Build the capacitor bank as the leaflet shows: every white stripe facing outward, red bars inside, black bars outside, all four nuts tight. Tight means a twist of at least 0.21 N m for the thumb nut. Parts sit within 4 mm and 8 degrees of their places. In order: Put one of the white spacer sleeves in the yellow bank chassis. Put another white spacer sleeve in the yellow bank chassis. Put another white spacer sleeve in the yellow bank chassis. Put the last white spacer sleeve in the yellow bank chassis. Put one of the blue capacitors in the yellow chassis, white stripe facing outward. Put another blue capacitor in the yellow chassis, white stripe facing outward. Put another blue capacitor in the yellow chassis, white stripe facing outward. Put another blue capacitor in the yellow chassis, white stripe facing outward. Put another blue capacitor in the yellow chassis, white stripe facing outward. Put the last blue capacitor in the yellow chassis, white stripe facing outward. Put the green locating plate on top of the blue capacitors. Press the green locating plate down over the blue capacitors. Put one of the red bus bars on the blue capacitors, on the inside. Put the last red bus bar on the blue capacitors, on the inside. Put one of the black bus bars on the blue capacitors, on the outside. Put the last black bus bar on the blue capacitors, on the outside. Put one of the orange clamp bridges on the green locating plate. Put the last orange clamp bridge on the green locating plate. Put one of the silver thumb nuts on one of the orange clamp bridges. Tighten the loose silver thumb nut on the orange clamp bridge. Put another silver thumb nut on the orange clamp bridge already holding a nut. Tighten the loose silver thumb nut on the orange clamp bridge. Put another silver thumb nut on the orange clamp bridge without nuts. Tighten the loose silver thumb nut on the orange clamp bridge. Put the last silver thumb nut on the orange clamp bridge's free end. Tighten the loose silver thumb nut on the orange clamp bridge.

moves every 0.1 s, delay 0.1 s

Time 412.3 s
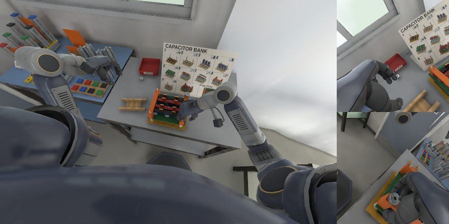C563 R520632309500600499400500502025t515520624i515577626m506544574r490540566l479539559e592615262 L439595342519598510471515405040t515481624i524426626m506426626r490460566l478461559e410616277 E512563

R504500507i500492499
R505500506i500491499
R506500505i500490499
R508500504i501489498
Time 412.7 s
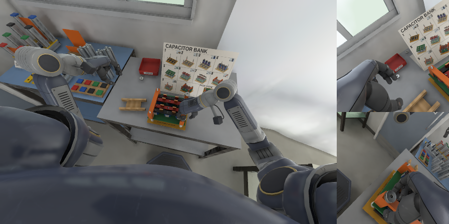C563 R521632312500600499400500502026t515520624i514578626m506544574r490540566l479539559e593615263 L439595342519598510471515405040t515481624i524426626m506426626r490460566l478461559e410616277 E512563

R508500503i501488498
R509500502i502487498
R509499501i502487498
R509499499i503486498
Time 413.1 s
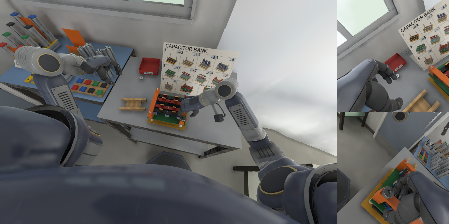C564 R523632314500600500400500503025t515520624i513577625m507544574r490540566l479539559e593614263 L439596342519598510471515405040t515481624i524426626m506426626r490460566l478461559e410616276 E512563

R509500497
R508500495
R506499495i501497500
R505499494i501499500
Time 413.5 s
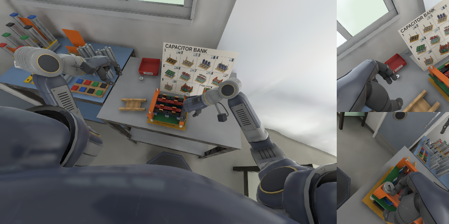C564 R526632314500600500400500503020t515520624i515566624m507544574r490540566l479539559e593614261 L439595342519598510471515405040t515481624i524426626m506426626r490460566l478461559e410616276 E512563

R504500493i501502501
R503500492i501503501
R502500491i500504501
R500500491i500506501
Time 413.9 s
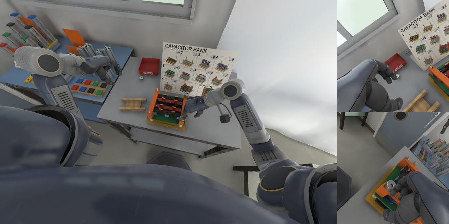C564 R527632312500600500400500503020t515520624i516567625m507544574r490540566l479539559e594615259 L439595342519598510471515405040t515481624i524426626m506426626r490460566l478461559e410616276 E512563

R500500491i500507501
R498500491i500508501
R496500492i500509501
R496500492i500510501
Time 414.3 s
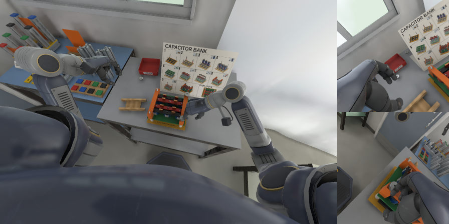C563 R527632310500600500400500503021t515520624i516567625m507544574r490540566l479539559e593616257 L439595342519598510471515405040t515481624i524426626m506426626r490460566l478461559e410616276 E512563

R495500492i500512501
R494501492i499513501
R493501493i499514501
R492501493i499516502
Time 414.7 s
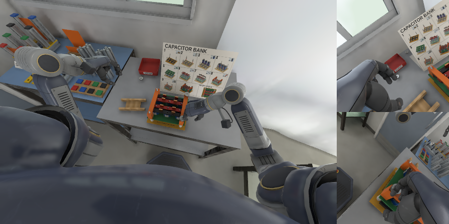C563 R526632308500600500400500503020t515520624i516567624m507544574r490540566l479539559e592617256 L439595342519598510471515405040t515481624i524426626m506426626r490460566l478461559e409616277 E512563

R491501495i499518502e501500502
R490501496i499519502
R489501496i499522501
R488501498i499524501
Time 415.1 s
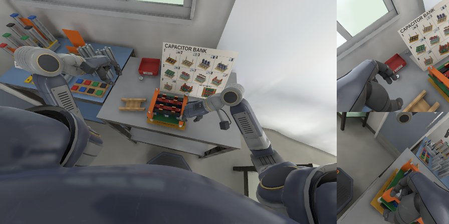C563 R525632307500600500400500504019t515520624i516565624m507544574r490540566l479539559e592616257 L439595342519598510471515405040t515481624i524426626m506426626r490460566l478461559e409616277 E512563

R500499501500500500500i498525501
R505499503i497518500
Ri498506500
Ri498498500
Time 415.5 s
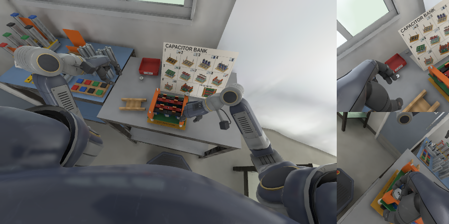C563 R525632307500600499400500503032t515520624i515590626m506544574r490540566l479539559e593616257 L439595342519598510471515405040t515481624i524426626m506426626r490460566l478461559e410616277 E512563

Ri498494500
Ri498490500
Ri498487500
Ri499485500
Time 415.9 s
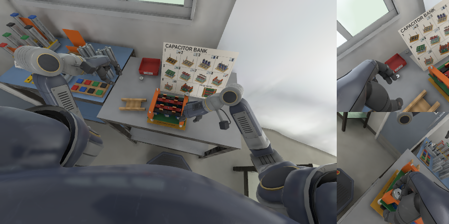C563 R525632307500600499400500503032t515520624i515589626m506544574r490540566l479539559e593616257 L439595342519598510471515405040t515481624i524426626m506426626r490460566l478461559e410616277 E512563

Ri500483499
Ri500482499
Ri500480498
Ri500479498
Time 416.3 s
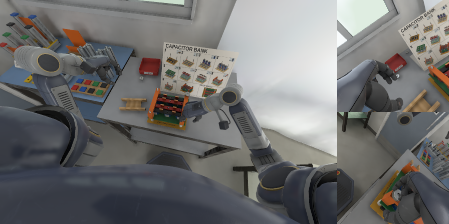C563 R525632306500600499400500502029t515520624i515584626m506544574r490540566l479539559e593616257 L439595342519598510471515405040t515481624i524426626m506426626r490460566l478461559e410616277 E512563

Ri500479497
Ri500480497
R506500503501502499500i501480497
R507500501i501479496
